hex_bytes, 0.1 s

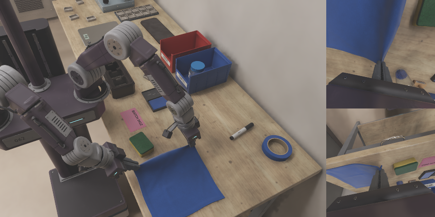R -94 830 472, 55 79 27, -44 1 90, 4. L 118 834 578, 23 97 11, -44 0 90, 3. Camera 893, 1 74 67, 100 -1 0

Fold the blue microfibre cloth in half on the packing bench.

7B2879799800800800F3D7DA86C787800800800FFF
